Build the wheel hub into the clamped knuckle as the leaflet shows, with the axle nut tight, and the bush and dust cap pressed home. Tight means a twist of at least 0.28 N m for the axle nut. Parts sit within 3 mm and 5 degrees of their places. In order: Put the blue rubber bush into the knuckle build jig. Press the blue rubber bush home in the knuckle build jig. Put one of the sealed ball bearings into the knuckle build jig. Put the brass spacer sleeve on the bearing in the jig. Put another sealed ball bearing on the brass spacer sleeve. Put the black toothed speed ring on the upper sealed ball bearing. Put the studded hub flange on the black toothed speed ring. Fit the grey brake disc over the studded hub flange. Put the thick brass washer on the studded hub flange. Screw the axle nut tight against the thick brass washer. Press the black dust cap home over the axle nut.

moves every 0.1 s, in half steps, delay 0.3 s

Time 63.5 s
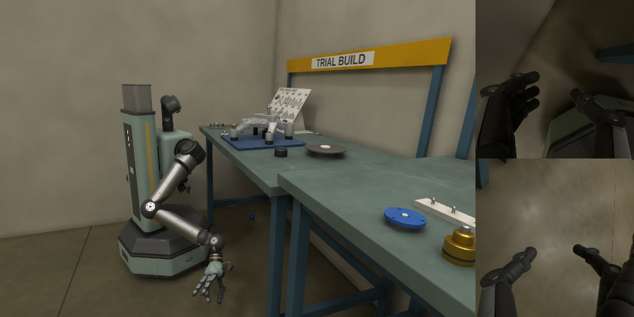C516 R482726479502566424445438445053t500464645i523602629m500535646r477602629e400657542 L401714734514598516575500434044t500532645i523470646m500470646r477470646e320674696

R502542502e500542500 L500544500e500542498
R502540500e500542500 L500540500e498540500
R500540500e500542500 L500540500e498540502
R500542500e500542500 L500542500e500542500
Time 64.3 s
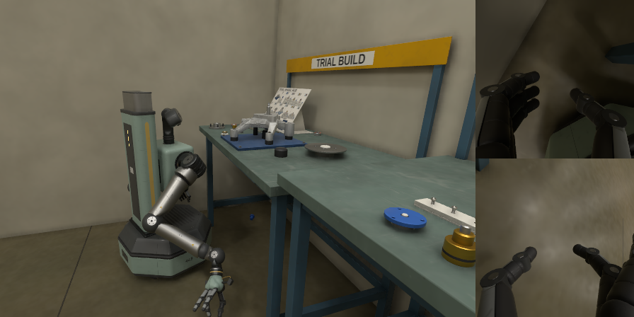C516 R482744479502566425445438445053t500464645i523602629m500535646r477602629e400675542 L401732735514598515575500434044t500532645i523470646m500470646r477470646e320693696

R500532500e496538499 L500532500e494536511
R500524500e496532499 L500524500e494530511
R500516500e498520500 L500516500e497520506
R500508500e498510502 L500510502e500510500
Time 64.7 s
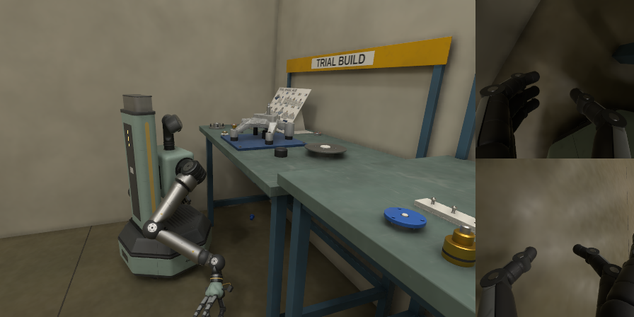C516 R482752479502566424445438445053t500464645i523602629m500535646r477602629e400683542 L401741735514598515575500434044t500532645i523470646m500470646r477470646e319701697

Le500504498
R500502500
hold
hold
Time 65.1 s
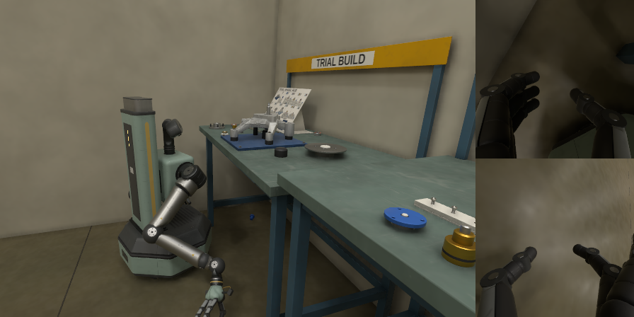C516 R482755479502566424445438445053t500464645i523602629m500535646r477602629e400686542 L401744735514598515575500434044t500532645i523470646m500470646r477470646e319704698

R510498516502496498500
R524496532503492494500
R539492552505488493500
R549490568507484491500e503496494
R556488579508482487500e504504503
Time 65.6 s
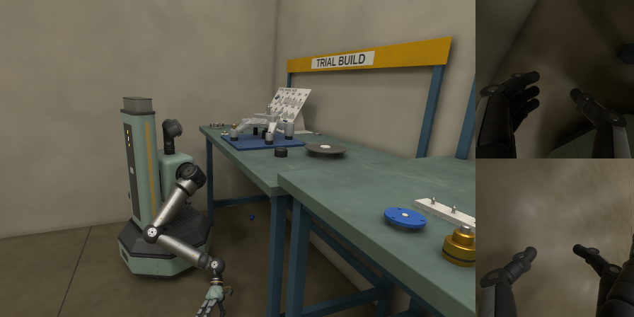C516 R483755481504566425445439443053t500464645i523602629m500535646r477602629e399687542 L401744735514598515575500434044t500532645i523470646m500470646r477470646e319704698

R559490581508482487500e506518515
R559490585508480487500
R556488587508478489500
R554488586508476489500e508506499
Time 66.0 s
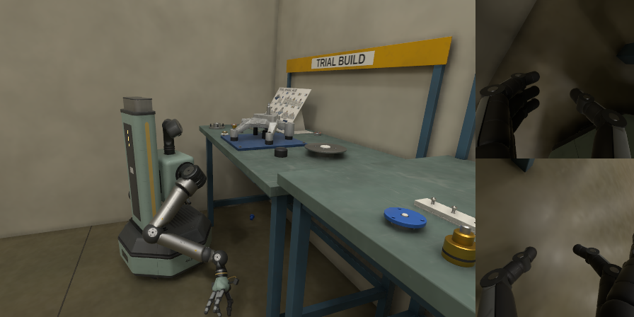C516 R494753496518569430448446434053t500464645i523602629m500535646r477602629e400688543 L401744735514598515575500434044t500532645i523470646m500470646r477470646e319704698

R554490588510476489500e510508499
R552490588509476491500e512508500
R552488592507474491500e514510502
R550488592507474491500e516512502
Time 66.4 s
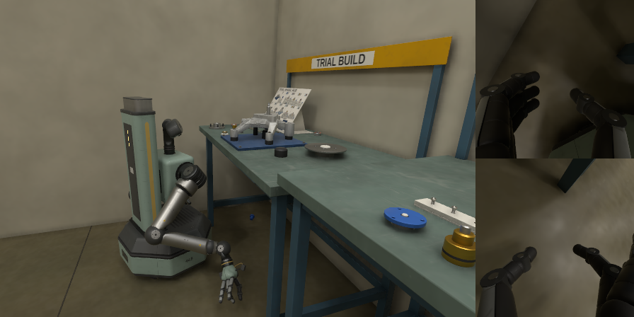C516 R507751515535570438456455423053t500464645i523602629m500535646r477602629e403690543 L401744735514598515575500434044t500532645i523470646m500470646r477470646e319704698

R545490593507474491500e516512502
R543488593508472489500e516510502
R543486595508472489500e516512502
R541488595507472491500e520516505
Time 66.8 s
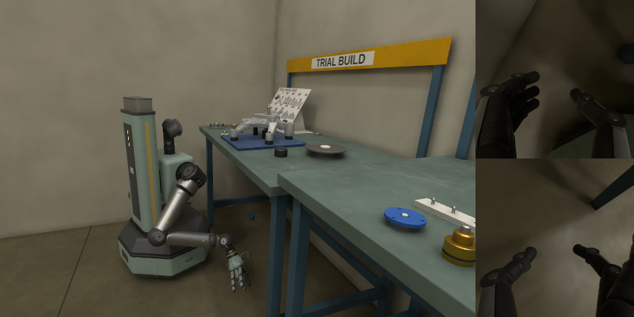C516 R519748535550571450468462413053t500464645i523602629m500535646r477602629e407692543 L401744735514598515575500434044t500532645i523470646m500470646r477470646e319704698

R539488596505472491500e522516505
R537486598505472491500e523514505
R533486598507472491500e523514505
R531488597507472491500e522514505
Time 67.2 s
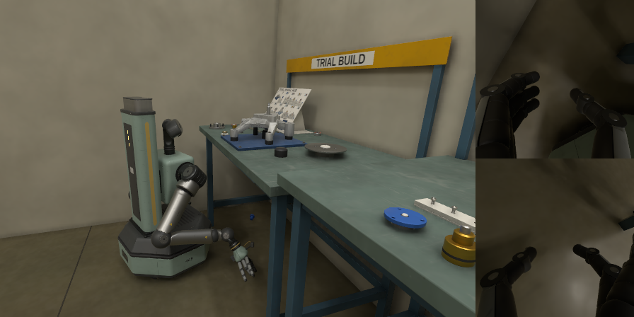C516 R528745555564568466484468407053t500464645i523602629m500535646r477602629e411695544 L401744735514598515575500434044t500532645i523470646m500470646r477470646e319704698

R528488599508472489500e525514506
R524486600507472491500e527514506
R520486600507472491500e527514506
R518486600505472491500e527514508
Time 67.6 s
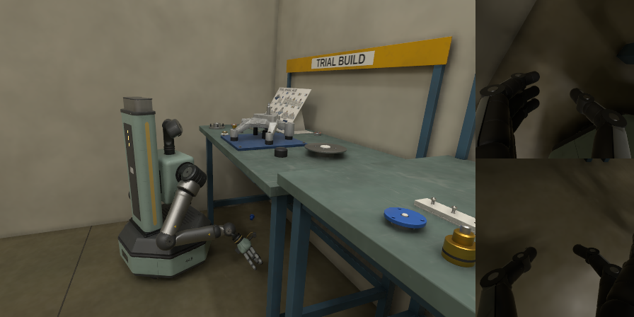C516 R536743577574565483502472404053t500464645i523602629m500535646r477602629e416699545 L401744735514598515575500434044t500532645i523470646m500470646r477470646e319704698

R516488601505472491500e529514508
R512486603507472491500e529514508
R508486604509472491500e531514508
R504488602509472491500e536512505
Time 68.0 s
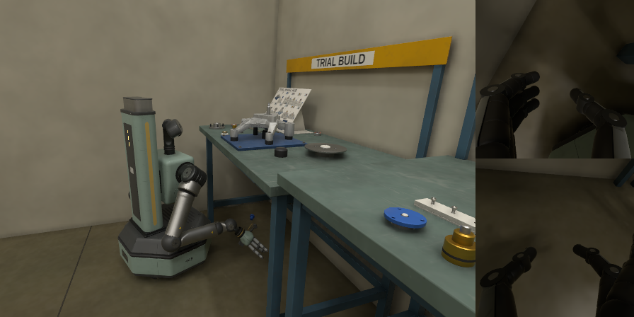C516 R540740599580560501520475405053t500464645i523602629m500535646r477602629e423703547 L401744735514598515575500434044t500532645i523470646m500470646r477470646e319704698

R502488603509472491500e546508500
R496488602509472493500e544508504
R492488602509472493500e539512512
R488490601509472493500e534514517
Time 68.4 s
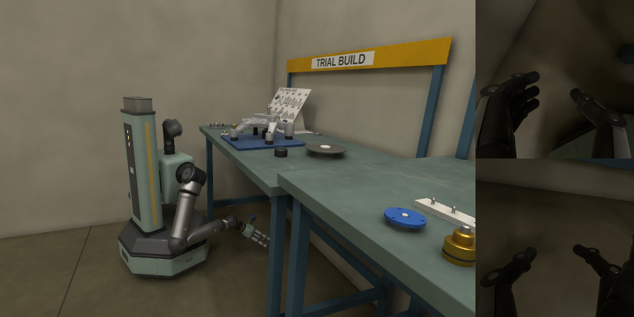C516 R542737622582554521538479410053t500464645i523602629m500535646r477602629e431706549 L401744735514598515575500434044t500532645i523470646m500470646r477470646e319704698

R485490603509472495500e540512516
R480492600509472495500e549508513
R476494602509472495500e546510517
R472496601508472497500
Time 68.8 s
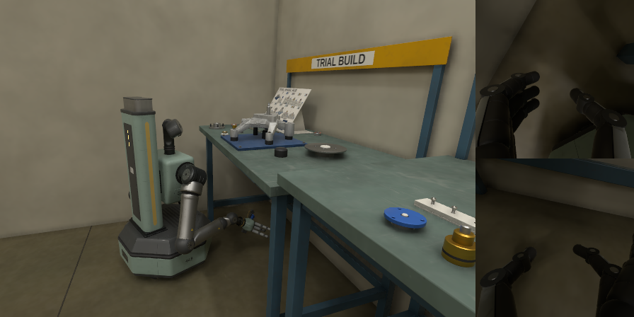C516 R540735645578548541554482418053t500464645i523603629m500535646r477602629e439709553 L401744735514598515575500434044t500532645i523470646m500470646r477470646e319704698

R470498601508470499500
R464502596508470501500
R460506595508470501500
R459512593506470503500
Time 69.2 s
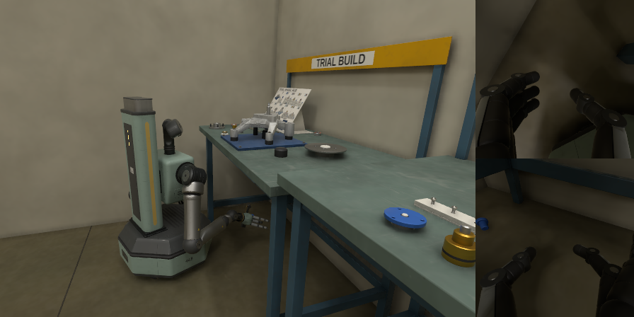C516 R535734667569543559569484430053t500464645i523603629m500535646r477602629e447711558 L401744735514598515575500434044t500532645i523470646m500470646r477470646e319704698

R455518593505470507500e539508540
R453526588503470508500e539508540
R456536581501472510500e547504541
R462550571494476515500e548502543
